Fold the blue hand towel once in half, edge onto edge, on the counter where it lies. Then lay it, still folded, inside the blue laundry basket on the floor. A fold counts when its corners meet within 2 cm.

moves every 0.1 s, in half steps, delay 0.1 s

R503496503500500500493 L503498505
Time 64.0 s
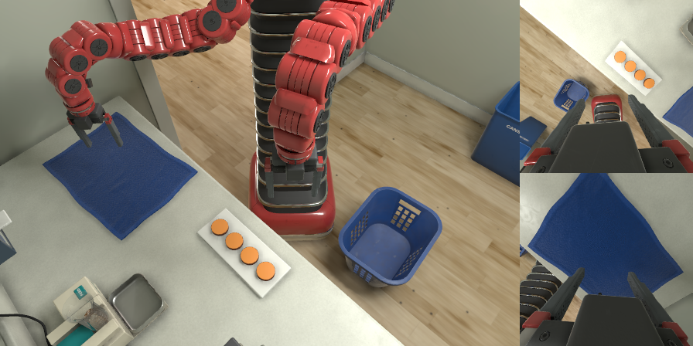C554 R380702425500600500400500502080e415639459 L511669357500600500400500501080e534597401

R508502493
R517512475499502502485e505518484
R535526454497504500500e513528472
R550538435494504501487
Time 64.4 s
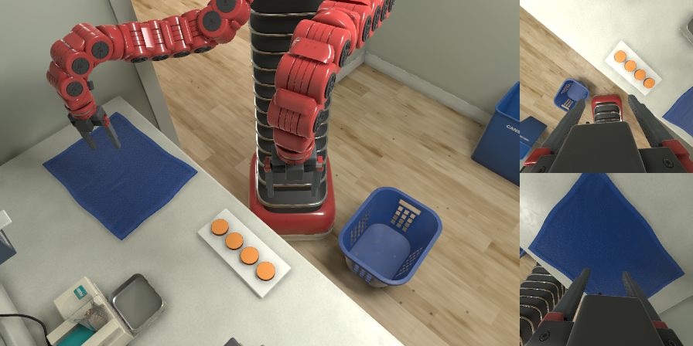C554 R381703422500600500400500502060e416640458 L511669357500600500400500502080e534597401

R565552426494506501500
R576560422494506501492
R585564433494506501500
R595564446494506501494
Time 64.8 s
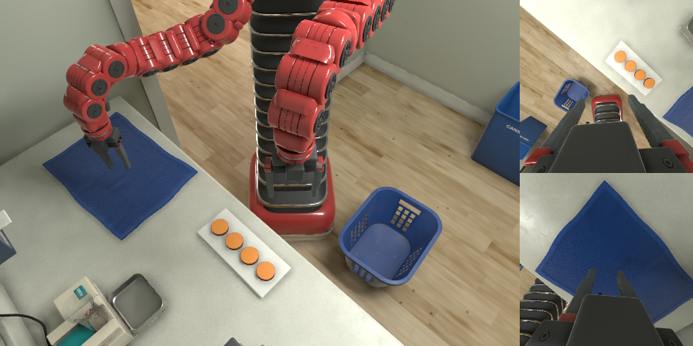C554 R392712409500600497400500506039e421647452 L511669357500600500400500501080e534597401

R602562467
R602560485497506500497
R592550497e532538521 Le495500496
R573538505e522528520
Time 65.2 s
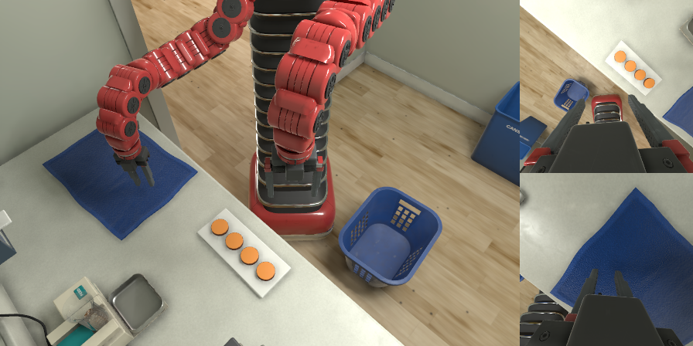C554 R409724403499600496400499509030e428656451 L511669357500600500400500501080e534597401

R547522505498502499500e513514513
Re508508506
R510502503498500499500
R504498501
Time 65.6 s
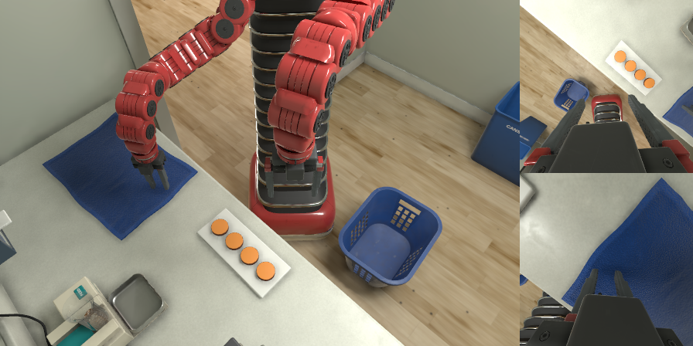C554 R417728404499600495401500510030e431660455 L511669357500600500400500501080e534597401

hold
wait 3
R503494503
R503492503
hold
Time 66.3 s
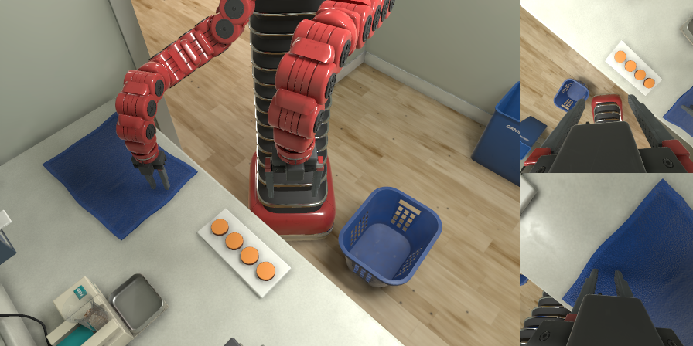C554 R417728404500600495400500510030e431660455 L511669357500600500400500501080e534597401

hold
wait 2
R500500503
R500504503
R503506503
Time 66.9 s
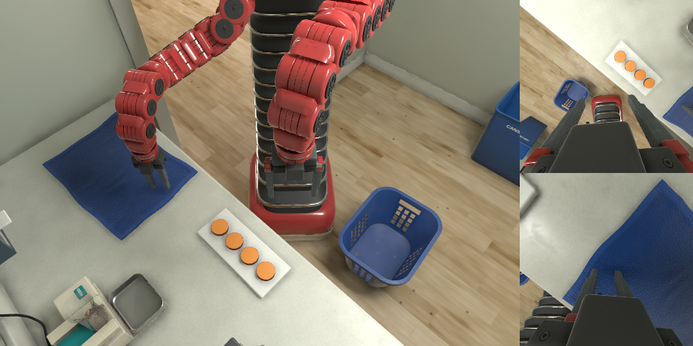C554 R417728404500600495400500510030e431660455 L511669357500600500400500501080e534597401

R503506503
R503504503
R502504501
R502504501
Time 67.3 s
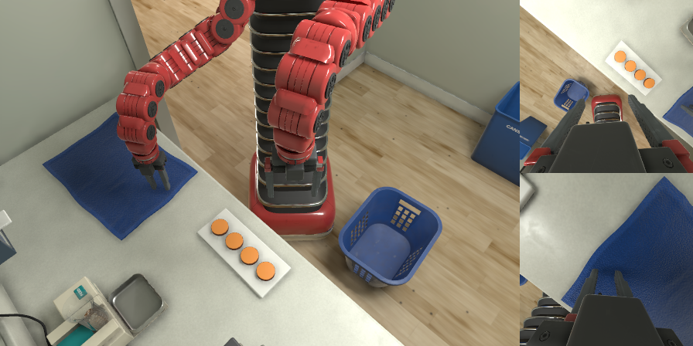C554 R417729404500600495400500510030e431661455 L511669357500600500400500501080e534597401

R502506501
R503506503
R503506503
R502506501
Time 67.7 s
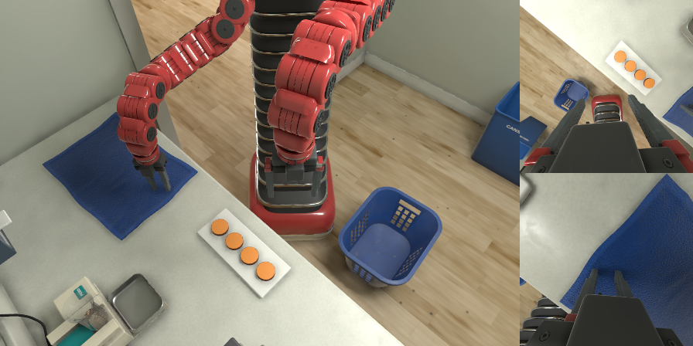C554 R417731404500600495400500510030e432662455 L511669357500600500400500501080e534597401

R502506501
R502506501
R500506503
R500504503
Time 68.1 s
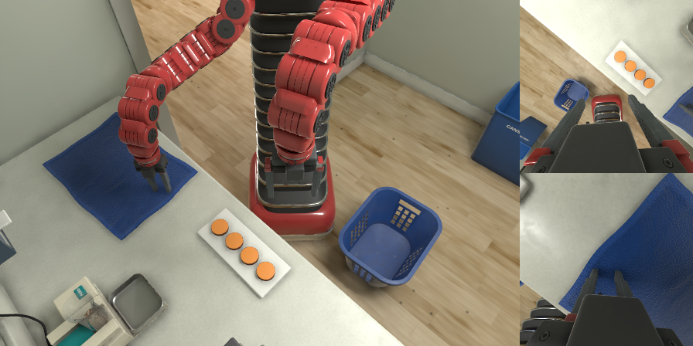C554 R417732404500600495400500510030e432662455 L511669357500600500400500501080e534597401

R502504504
R502506504
R502498501
hold
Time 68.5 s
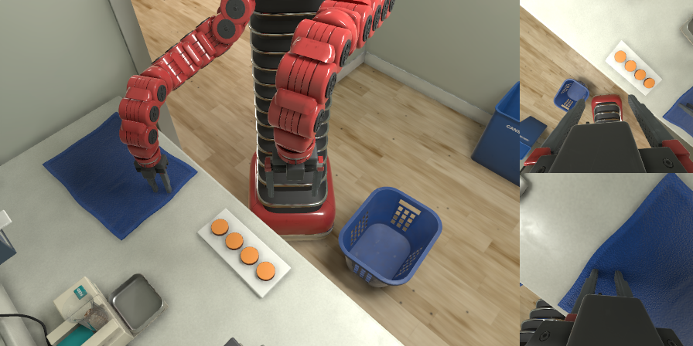C554 R417733404499600494400500510030e432663455 L511669357500600500400500501080e534597401

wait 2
R502498504
hold
R503498503
R512498492500502500500
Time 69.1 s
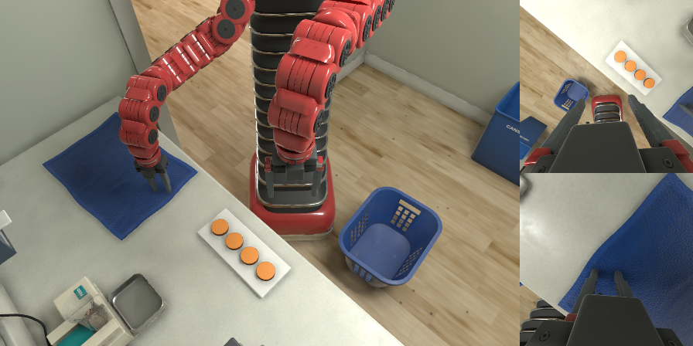C554 R417733404499600495400500510030e432663455 L511669357500600500400500501080e534597401

R525500479500504500500
R536500468500504500500
R544500461500504500500
R546500460500504500500
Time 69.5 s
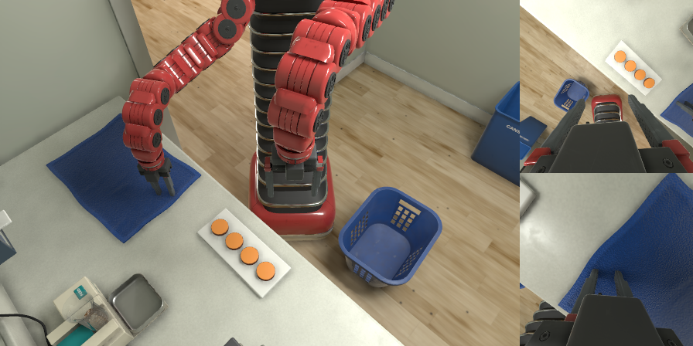C554 R422733399499600495401500512030e435663451 L511669357500600500400500501080e534597401

R547500458499504502500
R546500460499506502500
R546500460
R546500460500504500500
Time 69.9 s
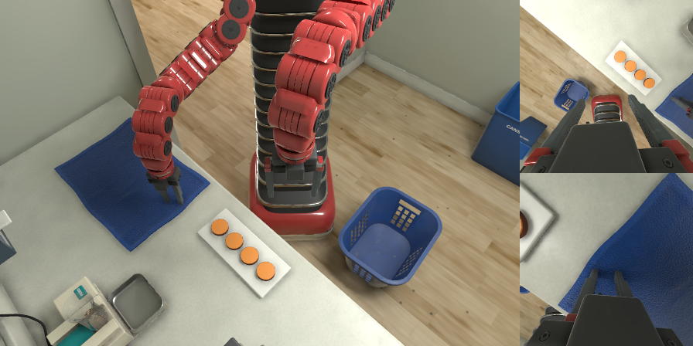C554 R428733393499600495401500515030e439663446 L511669357500600500400500501080e534597401

R544500461500504500500
R544500461500506500500
R540500466
R529500477
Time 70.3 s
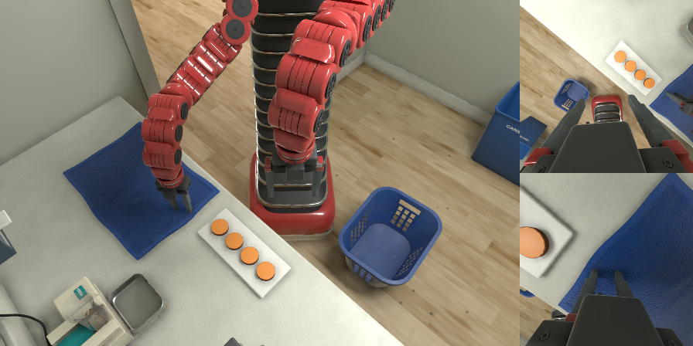C554 R435733386499600495402500518030e445662439 L511669357500600500400500501080e534597401

hold
hold
hold
R500478503 L494504495494504501500
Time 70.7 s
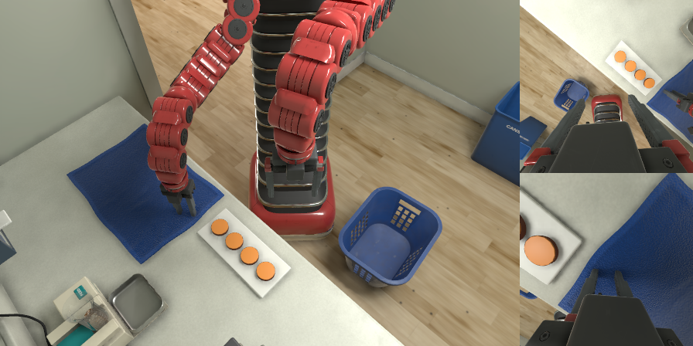C554 R438733383499600495402500519030e448662436 L511669357500600500400500501080e534597401

R497458503 L484510485489508501495
R489446501497502500500 L472516475482518503500
R481448505497502500500 L462520474481526505492
R468460510497504500500 L452522479484534507500
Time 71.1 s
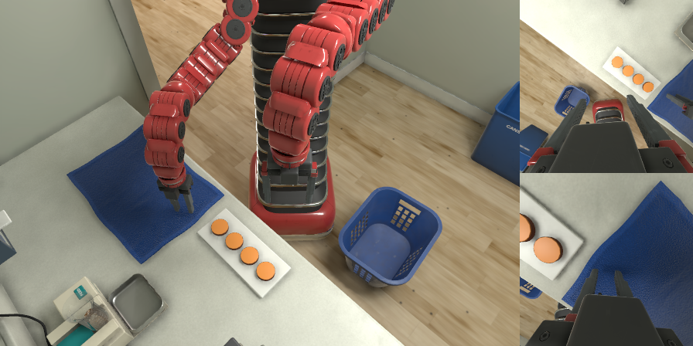C554 R437727383499600494402500519030e447660436 L508671354499600494400500508072e533598402

R457468512494504501500 L442524486485540509500
R445474514494504501500 L430526497487542510500
R432476520493504502500 L421526508487544510496
R422478527493504502500 L411524521487544510500
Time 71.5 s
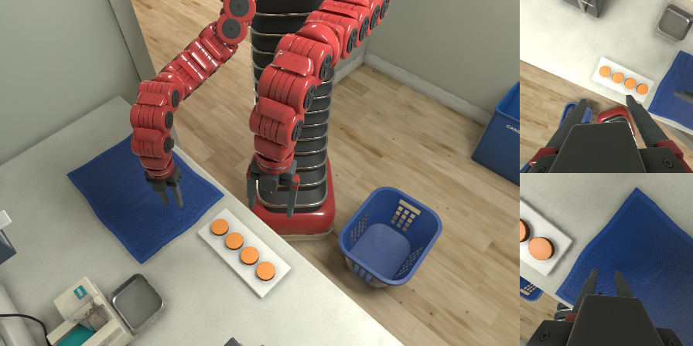C554 R429721385498600491402500521030e441657439 L497676351492599487405497531068e529603403

R414480530493504502500 L406522530487544510500
R407482533494506501500 L400522538488544511500
R403484534494506501500 L395522544488544511495
R400484535493504502500 L393522550488544511500
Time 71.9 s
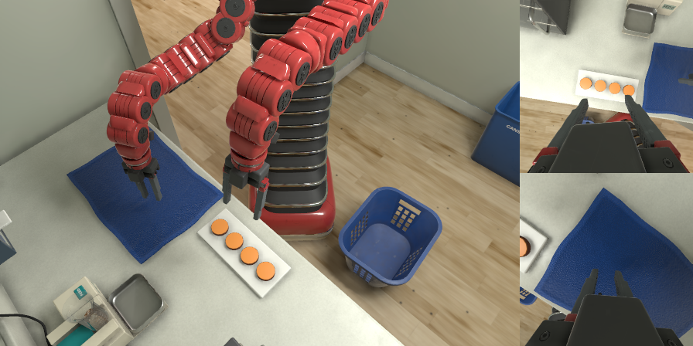C554 R413719390497599488403500524030e433655444 L480680355483597483416495555063e524608406

R399486536493504502500 L392522557490544510500
R399488536493504502500 L391522561490544510500
R401490536493504502500 L392520564488544511496
R406492537495506503500 L396522568487544510500
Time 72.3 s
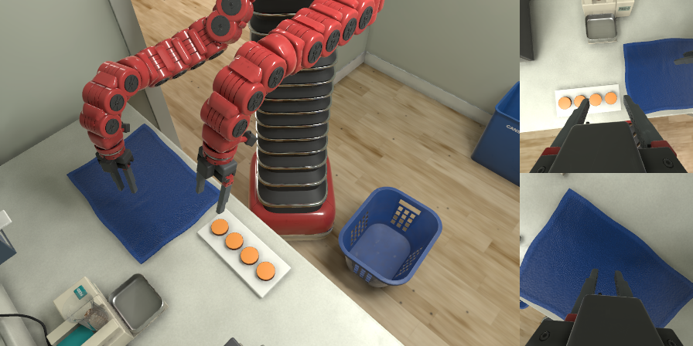C554 R395717395496599484404501526030e426652448 L461684364473595483434494575059e515613411

R413492535493506505500 L401520569487542510497
R421492531493506505500 L406520571487542510500
R428494529492504504500 L414522572490542510497
R437494526493504502500 L418526575491540511500
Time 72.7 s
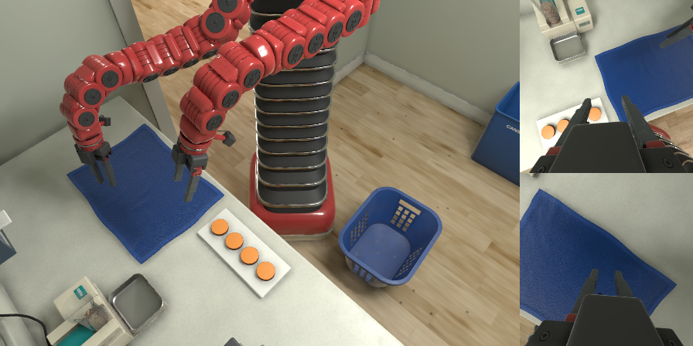C554 R380716401495598481404501529030e420649450 L443688376464592484455498589053e508617417

R446494526495504503500 L423528582491536514496
R450496524496504505500 L432530594493530515500
R454496522495504503500 L440528606495524516496
R456496519496504502500 L448528618497520516500
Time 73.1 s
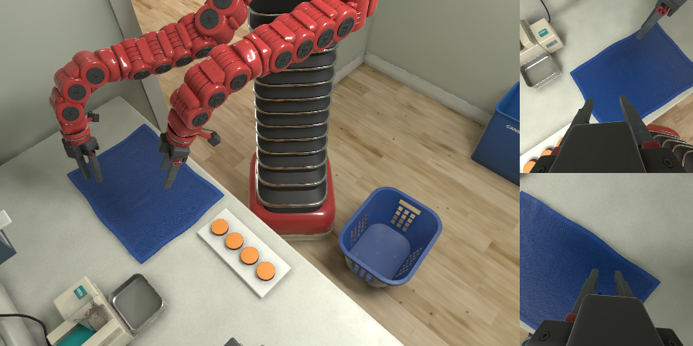C554 R370716405493597478405501531030e416647450 L430694390455589489475500597045e503624424

R462498515496504502500 L455528626499520517497
R466500516 L464526628499518517500
R469500513497502503500 L469526624499518517496
R476496511497502503500 L479520602500514513500
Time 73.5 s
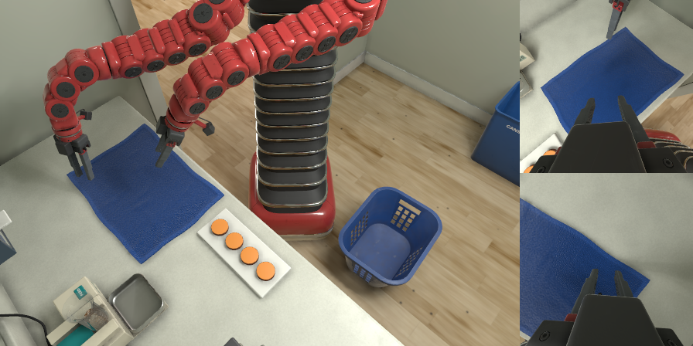C554 R363716408493597476406501533030e412644449 L422699411446584493486499599038e504631434

R485498509 L485512573500510510500
R491500508499502502500 L491508549499508507500
R494500508 L490508544501506506500e497496513
R494498508499502502500e494498498 L492510548501508506500e489480504
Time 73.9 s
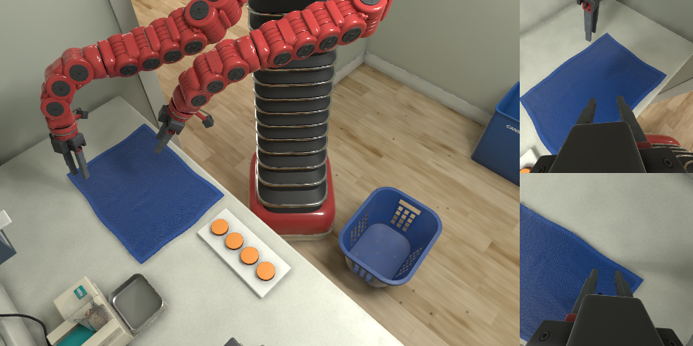C554 R359717409491596475406500534030e409643449 L418702424441580497493499600038e505633440

R495498506e494494495 L491510552501508506496e477452507
R488498508497502500500 L487516561499508507500e462450518
R481500513497502500500 L476522574498510509492e454472532
R474502520496504502500 L460532591498512512500e455508543
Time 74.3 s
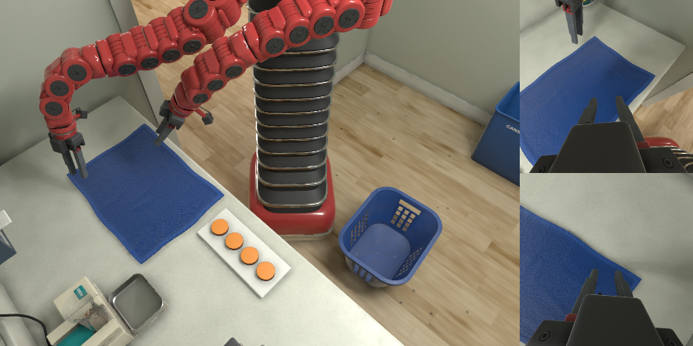C554 R358717410491596474406501535030e409643450 L416705433438578500498499600030e502627441

R471504526 L445536602499516514500e454538545
R473510530496502502500 L433546605499516514500e449562547
R472514534 L427550600498516512500
R471520536 L424556593500514510500
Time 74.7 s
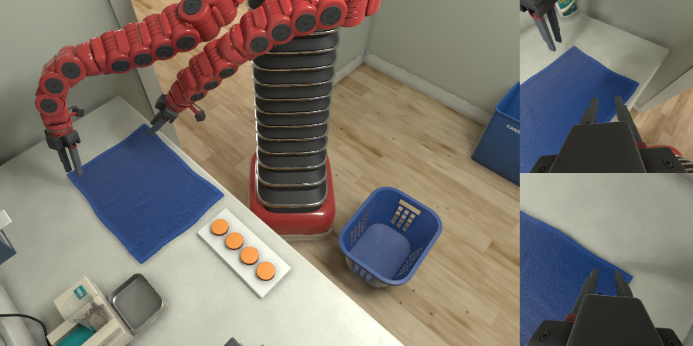C554 R352719414490596472407501537030e404642452 L404713451432573507509499600030e492634451

R469522534 L429558584499510507500
R475520528 L442554569499508507500
R483516525 L457548553499506504500
R491510518 L478532531497504503500
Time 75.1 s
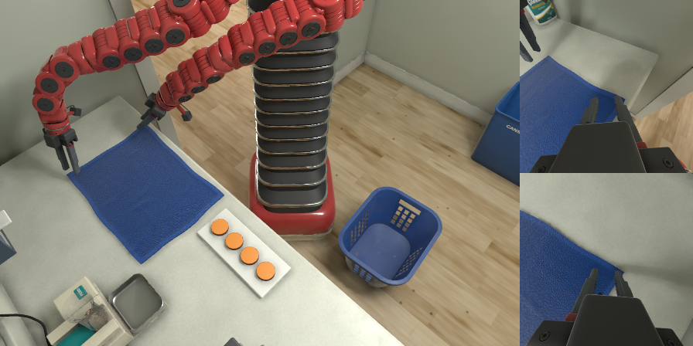C554 R347723419490595472407501537030e400641454 L393721463430570511515499599030e485646459

L496518515
hold
L503498500
hold
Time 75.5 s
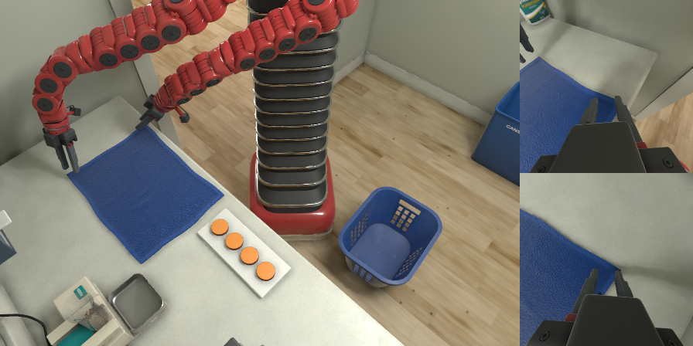C554 R346724420490595472407501536030e397641456 L391725466429570512516500599030e484656465

hold
hold
hold
L506496502
